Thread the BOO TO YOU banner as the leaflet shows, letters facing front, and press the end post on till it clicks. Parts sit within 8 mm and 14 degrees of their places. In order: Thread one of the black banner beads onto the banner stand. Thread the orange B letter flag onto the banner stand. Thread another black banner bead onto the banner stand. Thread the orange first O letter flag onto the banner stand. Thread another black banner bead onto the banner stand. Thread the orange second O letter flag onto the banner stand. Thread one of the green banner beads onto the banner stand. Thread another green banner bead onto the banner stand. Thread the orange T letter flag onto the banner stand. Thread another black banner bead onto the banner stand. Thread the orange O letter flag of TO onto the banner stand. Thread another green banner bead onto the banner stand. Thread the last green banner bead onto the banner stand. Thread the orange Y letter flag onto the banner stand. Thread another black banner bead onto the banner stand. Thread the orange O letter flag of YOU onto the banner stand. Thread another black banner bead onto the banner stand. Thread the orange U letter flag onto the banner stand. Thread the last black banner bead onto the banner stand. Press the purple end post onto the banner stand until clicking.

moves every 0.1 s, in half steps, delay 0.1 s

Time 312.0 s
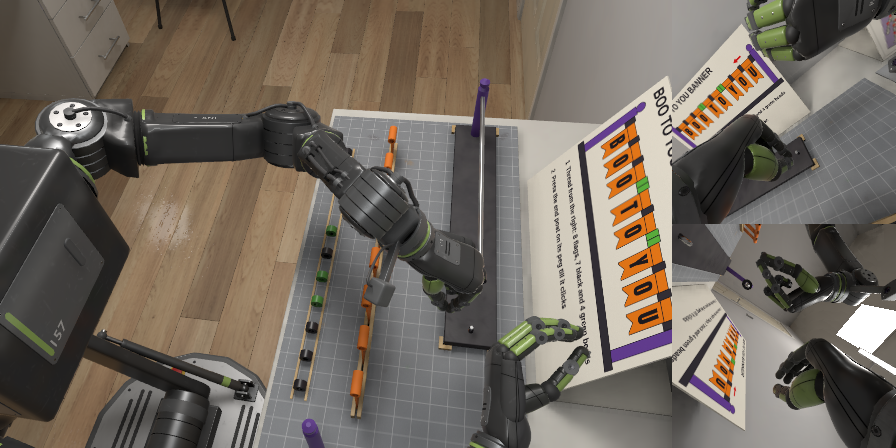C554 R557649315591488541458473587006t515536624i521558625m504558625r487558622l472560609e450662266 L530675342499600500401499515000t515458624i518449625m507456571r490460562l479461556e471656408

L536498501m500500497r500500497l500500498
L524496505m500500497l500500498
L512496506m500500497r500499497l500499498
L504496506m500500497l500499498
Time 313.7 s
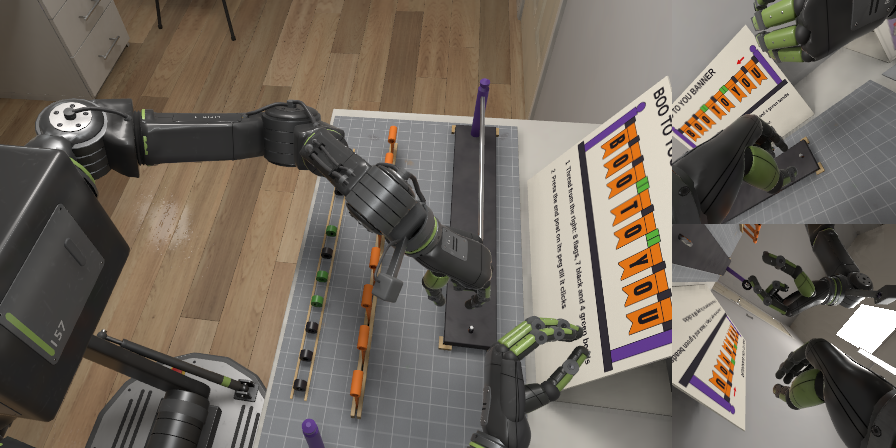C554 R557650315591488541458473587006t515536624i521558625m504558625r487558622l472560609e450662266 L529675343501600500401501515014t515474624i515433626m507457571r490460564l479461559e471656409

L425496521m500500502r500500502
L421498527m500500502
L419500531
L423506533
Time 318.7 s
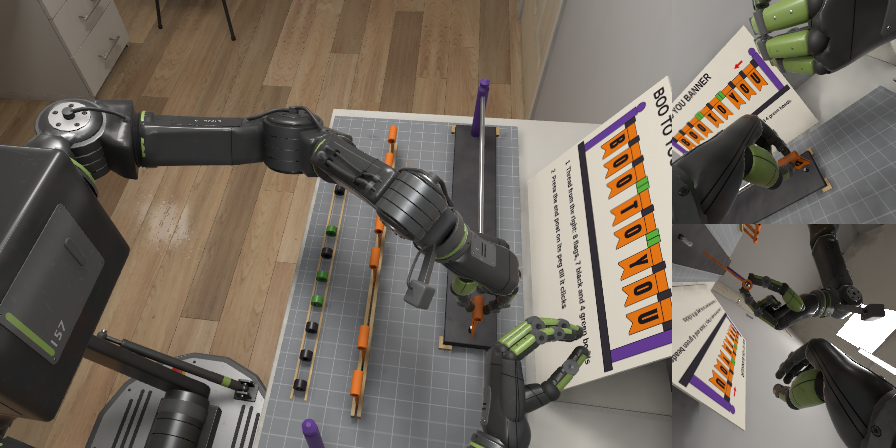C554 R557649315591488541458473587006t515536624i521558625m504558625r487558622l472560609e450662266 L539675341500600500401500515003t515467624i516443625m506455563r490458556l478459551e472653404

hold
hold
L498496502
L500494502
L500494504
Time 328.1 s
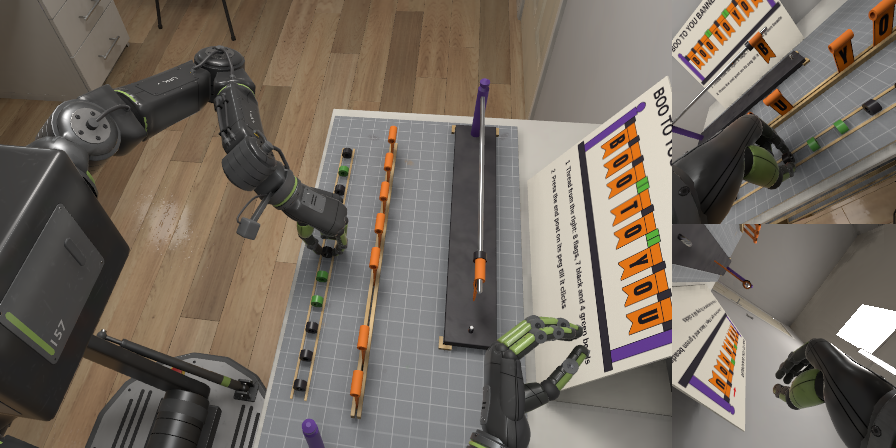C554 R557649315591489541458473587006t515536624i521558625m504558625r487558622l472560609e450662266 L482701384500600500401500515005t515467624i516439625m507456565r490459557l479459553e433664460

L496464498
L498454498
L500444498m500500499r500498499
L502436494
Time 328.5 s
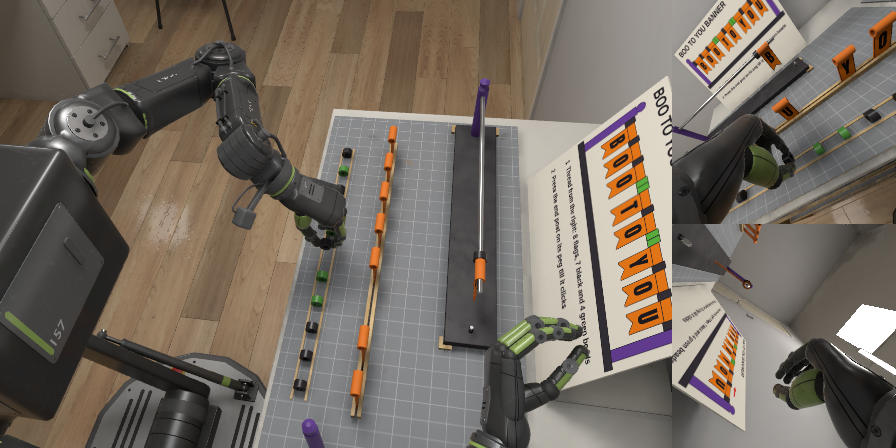C554 R557649315591489541458473587006t515536624i521558625m504558625r487558622l472560609e450662266 L482693384500600500401500515006t515467624i516439625m507455563r490458556l478458551e435662459

L511430482
L523434471
L540454455
L554472444
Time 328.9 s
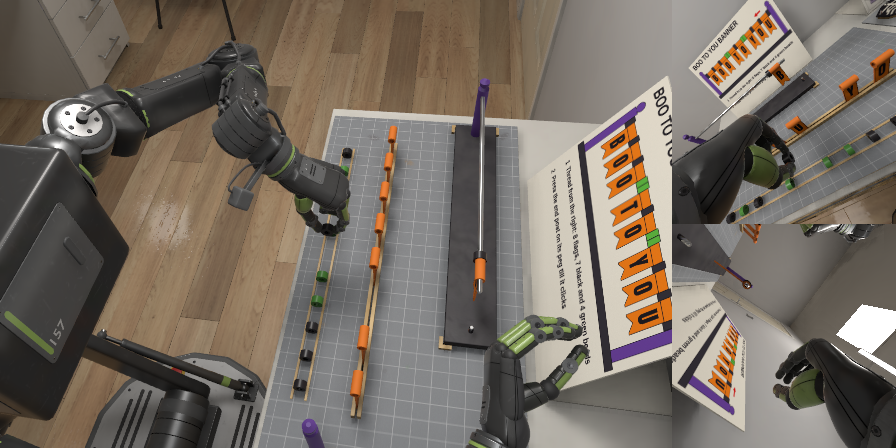C554 R557649315591488541458473587006t515536624i521558625m504558625r487558622l472560609e450662266 L485679380500600500401500515005t515467624i516439625m507455563r490457556l478458551e444660454

L560486440
L560492440
L556494442
L554494442
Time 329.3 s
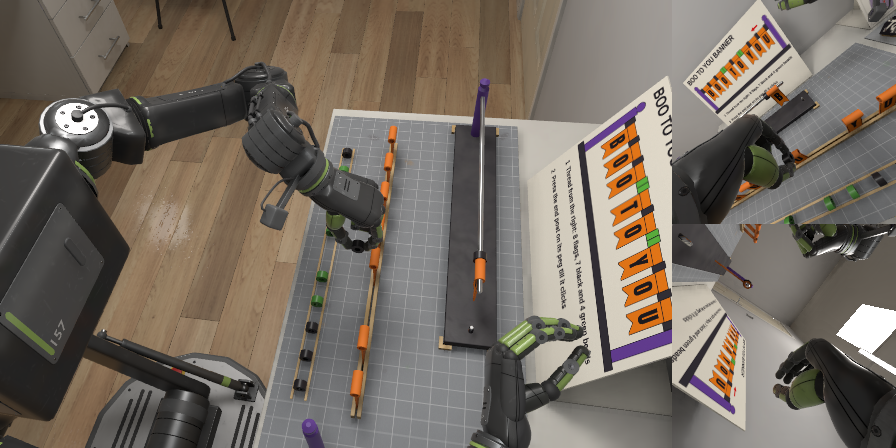C554 R557650315591489541458473587006t515536624i521558625m504558625r487558622l472560609e450662266 L499676368499600500401499515005t515467624i516439625m507455563r490457556l478458551e457661438

L556496440
L558496438e532488439
L560496440
L562496444
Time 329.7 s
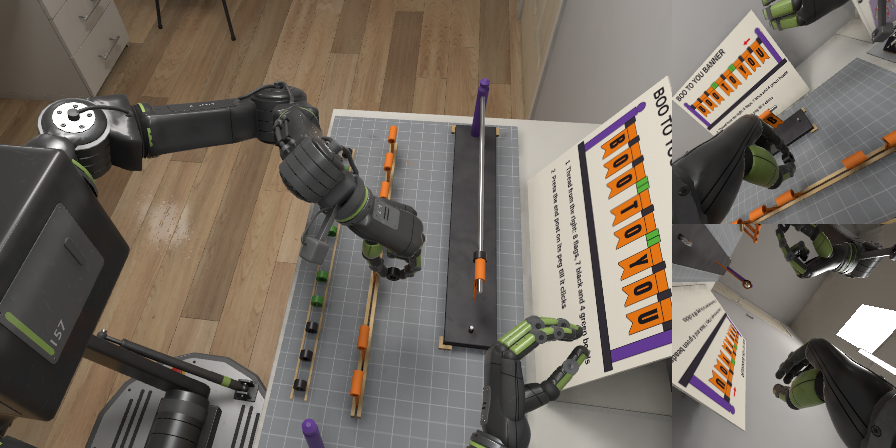C554 R557649315591489541458473587006t515536624i521558625m504558625r487558622l472560609e450662266 L511675354499600500401499515005t515467624i516439625m507455563r490457556l478458551e465659424

L566496452
L568496461
L565498472
L559500484
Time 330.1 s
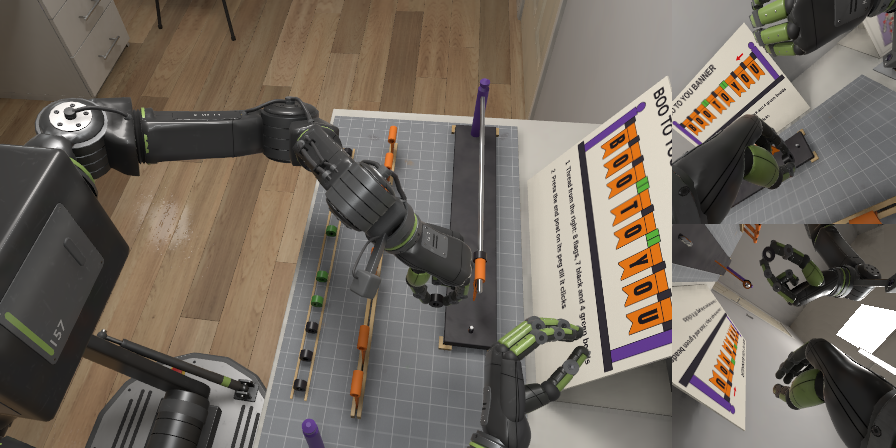C554 R557649315591488541458473587006t515536624i521558625m504558625r487558622l472560609e450662266 L526674343499600500401499515005t515467624i516439625m507455563r490457556l478458551e470656411

L550500496
L538500503
L524498513
L513498519
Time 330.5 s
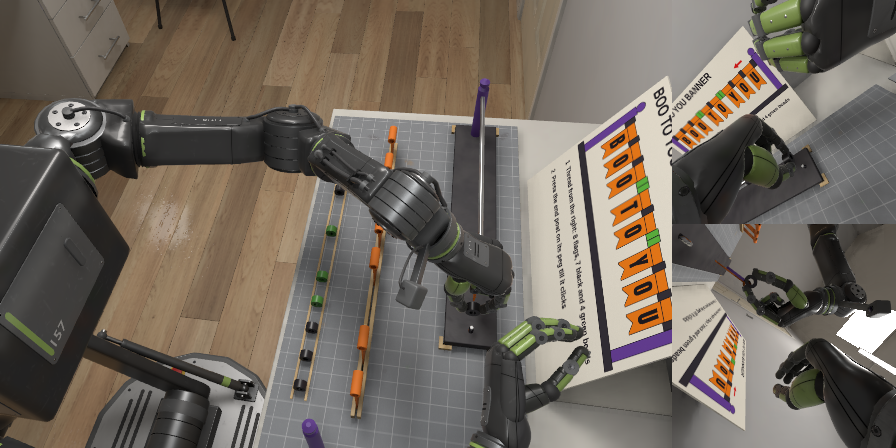C554 R557649315591488541458473587006t515536624i521558625m504558625r487558622l472560609e450662266 L538675341499600500401499515005t515467624i516439625m507455563r490457556l478458551e472653404

L505500516
L500500510
hold
hold
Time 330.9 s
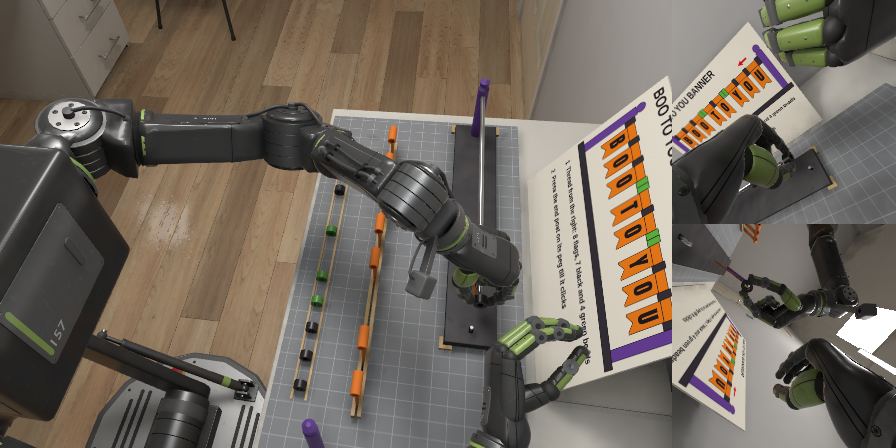C554 R557649315591488541458473587006t515536624i521558625m504558625r487558622l472560609e450662266 L540675344500600500401500515005t515467624i516439625m507455563r490457556l478458551e472654406

hold
L496496502
hold
L498498504
L500498506
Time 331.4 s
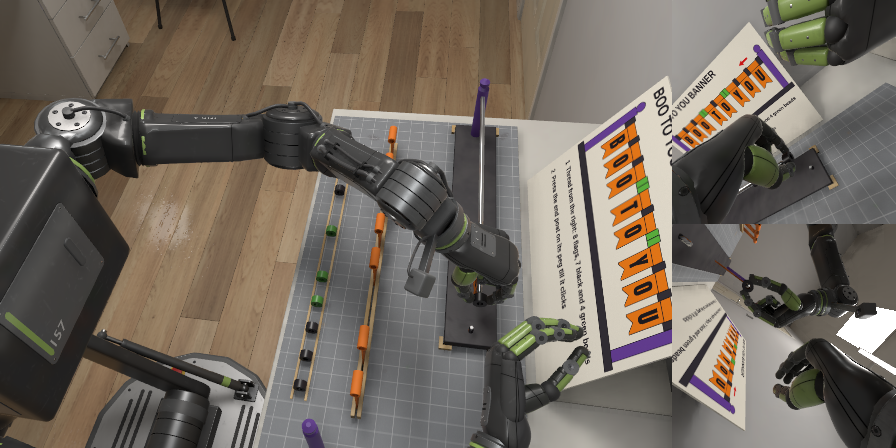C554 R557649315591488541458473587006t515536624i521558625m504558625r487558622l472560609e450662266 L540675344500600500401500515005t515467624i516439625m507455563r490457556l478458551e472654406

L500496508
L498496508
L498498508
L500498506
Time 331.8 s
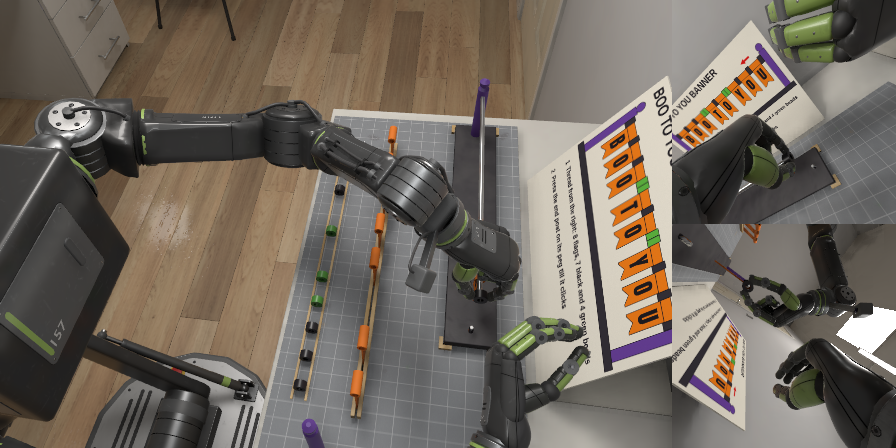C554 R557649315591488541458473587006t515536624i521558625m504558625r487558622l472560609e450662266 L540675346500600500401500515005t515467624i516439625m507455563r490457556l478458551e472654407

L500498506
L498498506
L498498510t501488496
L497496514
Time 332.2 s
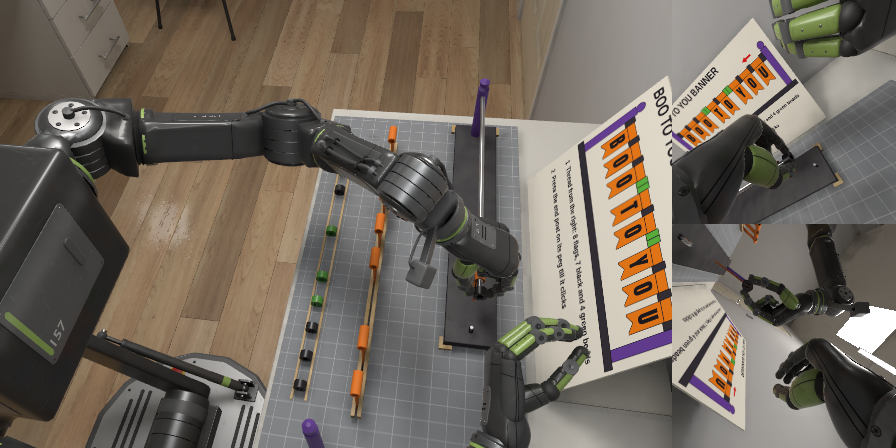C554 R557649315591488541458473587006t515536624i521558625m504558625r487558622l472560609e450662266 L540675347500600500401500515006t515467624i516439625m507455563r490457556l478458551e471654408

L499496518
L499498520
L499498516
L500498512
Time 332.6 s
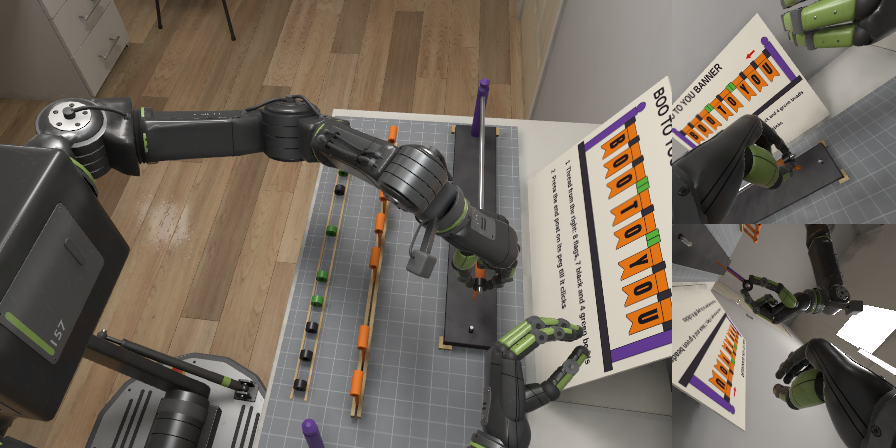C554 R557649315591488541458473587006t515536624i521558625m504558625r487558622l472560609e450662266 L540675351500600500401500515005t515467624i515439625m507455563r490457556l478458551e471654411

L500498510
L500498508
hold
hold
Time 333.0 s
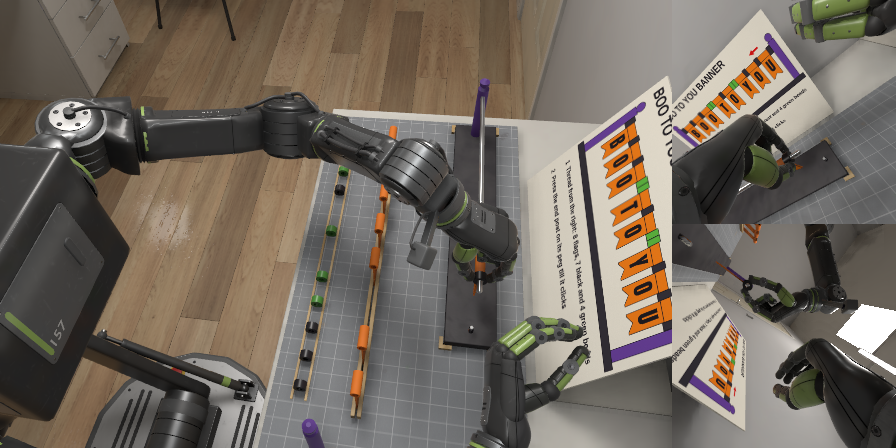C554 R557649315591488541458473587006t515536624i521558625m504558625r487558622l472560609e450662266 L541675353500600500401500515005t515467624i515439625m507455563r490457556l478458551e470655412

L498496500
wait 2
Lt501492498i501508498
Lt500497499i500503499
Lt500501500i500499500
Lt500503500i500497500
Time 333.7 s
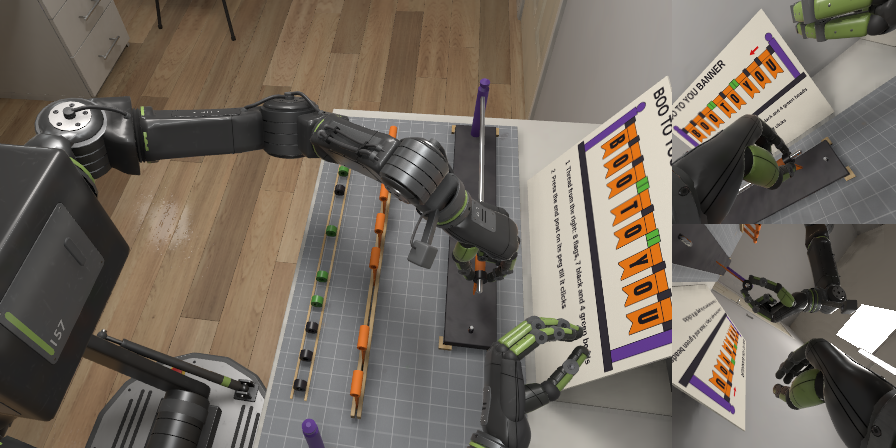C554 R557649315591488541458473587006t515536624i521558625m504558625r487558622l472560609e450662266 L541675354500600500401500515006t515468624i515438625m507455563r490457556l478458551e470654412

Lt500504500i500496500
hold
Lt500503500m500501504r500501502l500501501
Lt500502500i500499500m500502507r500502506l501502505
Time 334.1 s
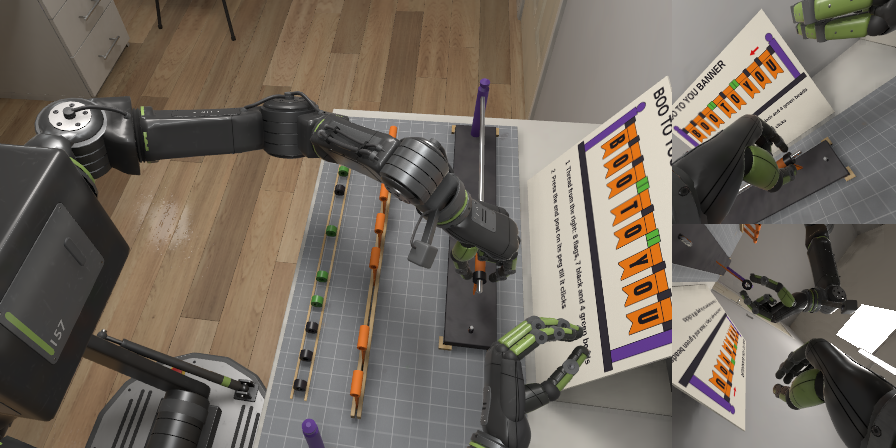C554 R557649315591488541458473587006t515536624i521558625m504558625r487558622l472560609e450662266 L541675354500600500401500515012t515472624i515434625m507455563r490457556l478458551e470654412

Lt500502500i500499500m500502507r500501504l500501504
L498492500i500499500m499500504r500503504l501502504
L498486500m499499504r500502504l501502503e504486500
L498476500l501501503
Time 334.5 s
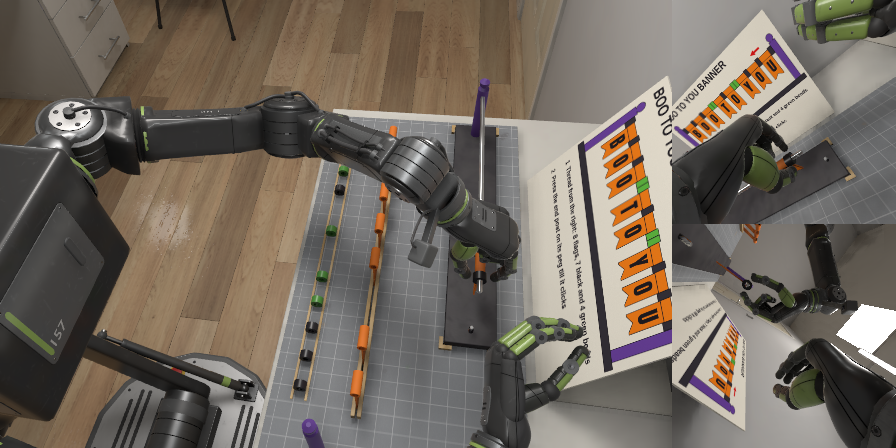C554 R557649315591488541458473587006t515536624i521558625m504558625r487558622l472560609e450662266 L541674354500600500401500515014t515474624i515432625m506457570r490460562l479461556e470654412

L496468502
L492460506m500500502r500500502l500500501
L485462513l500500501
L471478527r500499501l500500501
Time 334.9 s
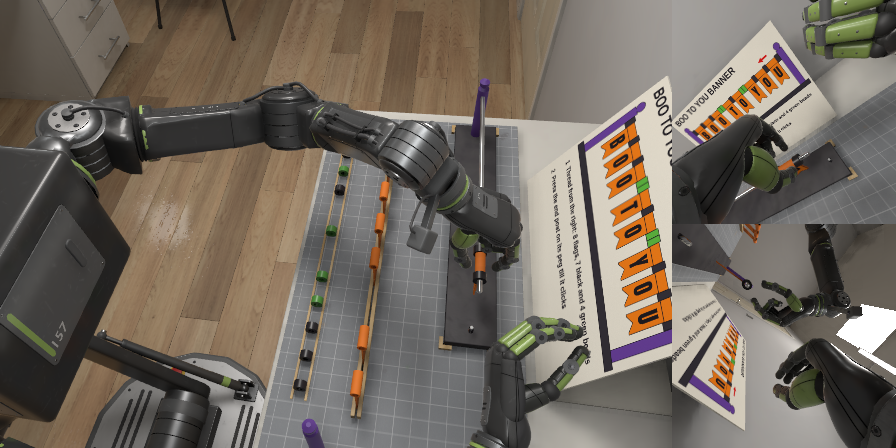C554 R557649315591488541458473587006t515536624i521558625m504558625r487558622l472560609e450662266 L540667355500600500401500515015t515474624i515432625m506457573r490460565l479461558e471650413

L454496540
L444506552
L438510560
L436512562
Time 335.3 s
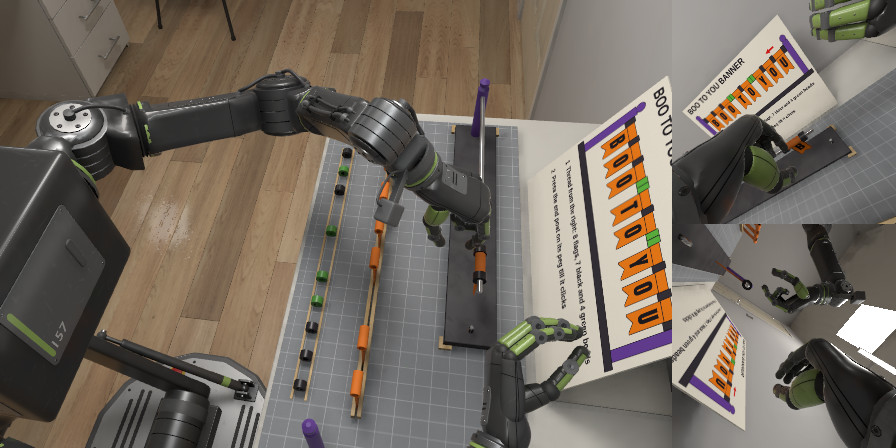C554 R557649315591488541458473587006t515536624i521558625m504558625r487558622l472560609e450662266 L530667364501600500401501515015t515474624i515432625m506457574r490460566l479461559e468652423

L436512560
L436512558
L436514558
L440520554e445502566
